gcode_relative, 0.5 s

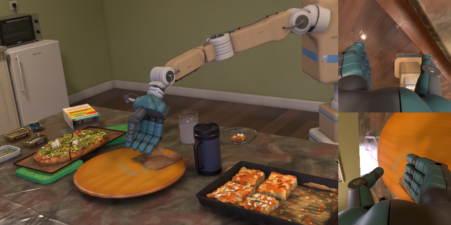R 393 -991 126, 48 -50 -72, -67 33 -67, 62, tips 0 -46 180, 43 42 184, 14 42 184, -14 42 184, -43 42 184. L 652 241 94, -2 0 -100, 0 -100 0, 156, tips 0 97 180, 43 -93 183, 14 -93 183, -14 -93 183, -43 -93 183. Camera 1952 -1021 728, -95 10 -31, 13 99 -9

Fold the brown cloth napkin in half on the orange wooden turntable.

T1 G91 G1 X-5.9 Y-5.2 Z-8.3 A11.2 B-11.8 C-14.1 S42.7
T1 M100 (thumb) 0.0 6.6 0.1
T1 M100 (index) 0.0 -7.8 0.1
T1 M100 (middle) 0.0 -7.8 0.1
T1 M100 (ring) 0.0 -7.8 0.1
T1 M100 (little) 0.0 -7.8 0.1
